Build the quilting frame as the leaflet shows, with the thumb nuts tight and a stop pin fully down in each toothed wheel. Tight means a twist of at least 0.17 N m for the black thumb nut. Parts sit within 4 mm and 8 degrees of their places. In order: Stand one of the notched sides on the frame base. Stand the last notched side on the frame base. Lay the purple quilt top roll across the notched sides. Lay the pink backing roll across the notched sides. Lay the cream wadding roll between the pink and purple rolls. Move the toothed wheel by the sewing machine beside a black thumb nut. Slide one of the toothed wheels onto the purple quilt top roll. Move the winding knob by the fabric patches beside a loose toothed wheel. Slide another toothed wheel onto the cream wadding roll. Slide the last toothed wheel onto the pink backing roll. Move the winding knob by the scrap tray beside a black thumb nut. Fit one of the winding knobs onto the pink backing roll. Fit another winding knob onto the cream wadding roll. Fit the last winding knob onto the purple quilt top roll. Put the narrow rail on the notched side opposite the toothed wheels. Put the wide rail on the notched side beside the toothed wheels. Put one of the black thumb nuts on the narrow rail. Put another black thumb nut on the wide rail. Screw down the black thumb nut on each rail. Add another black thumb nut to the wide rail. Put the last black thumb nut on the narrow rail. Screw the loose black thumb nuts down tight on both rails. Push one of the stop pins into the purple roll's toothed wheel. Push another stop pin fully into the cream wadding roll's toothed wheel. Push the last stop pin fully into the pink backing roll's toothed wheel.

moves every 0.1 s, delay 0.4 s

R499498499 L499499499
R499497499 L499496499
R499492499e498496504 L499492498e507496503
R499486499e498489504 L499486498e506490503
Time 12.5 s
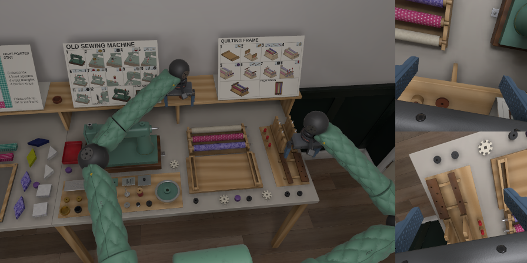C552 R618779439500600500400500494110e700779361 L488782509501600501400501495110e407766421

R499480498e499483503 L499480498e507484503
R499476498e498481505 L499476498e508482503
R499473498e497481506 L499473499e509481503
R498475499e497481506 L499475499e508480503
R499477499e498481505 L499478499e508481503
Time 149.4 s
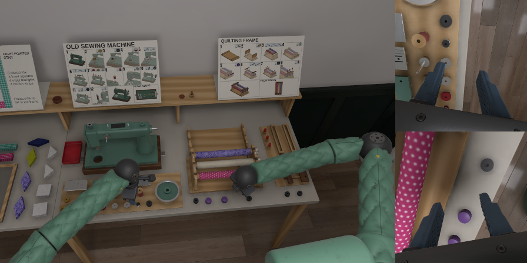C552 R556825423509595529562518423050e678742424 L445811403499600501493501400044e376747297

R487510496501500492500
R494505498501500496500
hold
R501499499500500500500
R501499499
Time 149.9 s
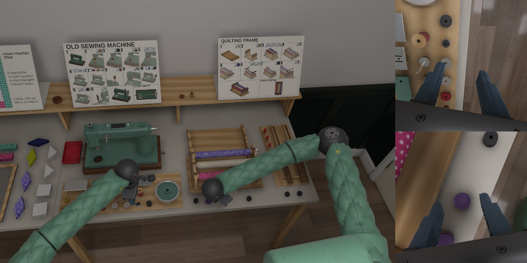C552 R542835420536588532564501424050e641745431 L445811403499600501493501400044e376747297

hold
hold
R502505501500500500496
R504512503500500500492
R507517503
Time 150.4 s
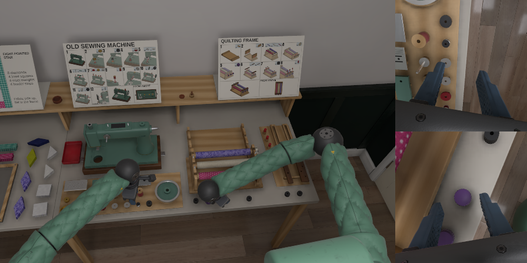C552 R541836419538587532565500424050e636746432 L445811403499600501493501400044e376747297

R508516503
R507514503
R506511503
R504506502e498502500
R503502501e498501500
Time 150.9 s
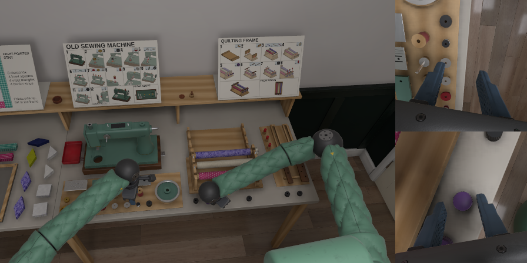C552 R542842421538587532564500424042e636749432 L445811403499600501493501400044e376747297

hold
hold
R501499499500500500460
R501499499500500500460
R501499499500500500460
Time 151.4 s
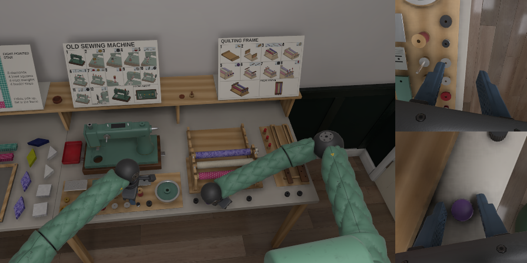C552 R544846422538587532565500424042e638751431 L445811403499600501493501400044e376747297

R501499499500500500464
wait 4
R503489500500500502500
R506480500500500504500
R513471501499500509500
R519468502498500515500
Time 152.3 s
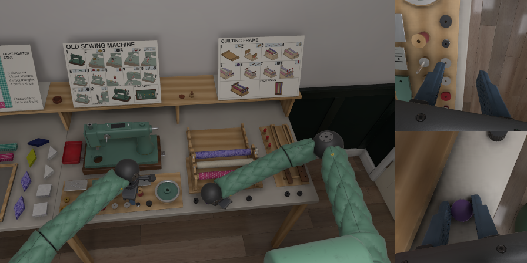C552 R544847422538587532565500424029e638751431 L445811403499600501493501400044e376747297

R523466505498500518500e563488489 Le501503505
R525468507498500518500e565489486
R526468510498500519500
R527471512498500519500
R530472515498500519500
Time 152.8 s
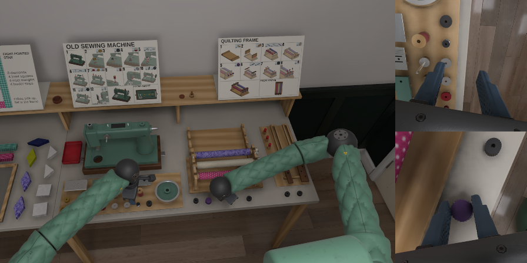C552 R549836423526591531564507424029e653746430 L445811403499600501493501400044e376747297

R531476515498500519500e567503466
R531479517498500519500
R530480519498500518500
R530485522499500518500
R528489524499500519500
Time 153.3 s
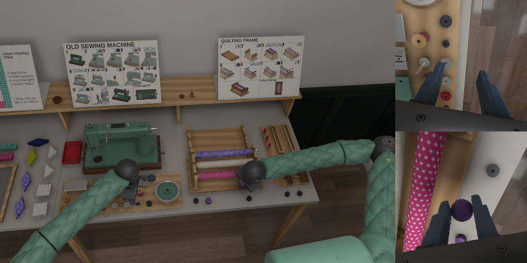C552 R561821428497596528559524423029e691743418 L445811403499600501493501400044e376748297

R527491524498500519500e541510463
R526493523498500519500
R525496524498500519500
R525502524498500519500
R523506524498500519500
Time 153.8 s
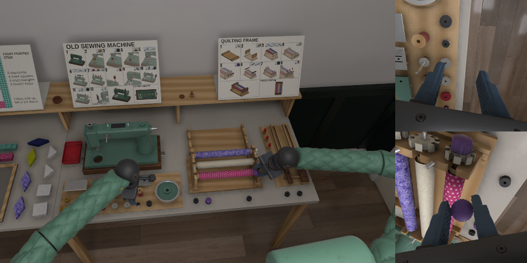C552 R579810440461589524547541422029e723747397 L445811403499600501493501400044e376747297

R519511522499500519500
R515516521499500519500
R512521519498500519500
R507526517498500519500e497537494
R502527513499501517500e494536497
